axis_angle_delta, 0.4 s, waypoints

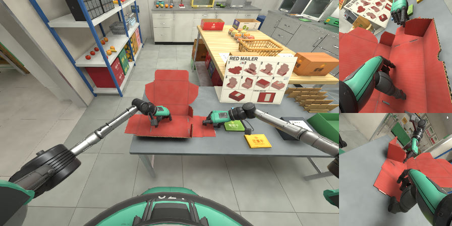R 480 -230 5, 15 22 -96, 3 97 22, 28, tips 16 17 107, 16 76 108, 6 43 75, -9 40 66, -21 39 60. L 496 41 16, 1 -1 -100, -51 86 -2, 60, tips 14 6 125, 15 -93 127, 6 -45 63, -10 -43 56, -22 -42 51. Base. Head 1 47. Camera 102 1 578, 64 1 -77, 2 -100 0

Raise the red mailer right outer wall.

right position: 0.3 -0.4 -0.8; rotation: -0.98 -0.21 -0.02 7.2; gripper: 2.7; thumb: 0.0 0.0 0.0; index: 0.0 0.0 0.0; middle: 0.0 0.0 0.0; ring: 0.0 0.0 0.0; little: -0.1 0.0 0.0
left position: -0.3 0.4 -2.1; rotation: 0.48 0.88 -0.05 0.9; gripper: 4.5; thumb: 0.2 -2.3 0.2; index: 0.1 1.5 0.2; middle: 0.0 0.0 0.0; ring: 0.0 0.0 0.0; little: 0.1 0.0 0.0
base: 0.0 0.0 0.0
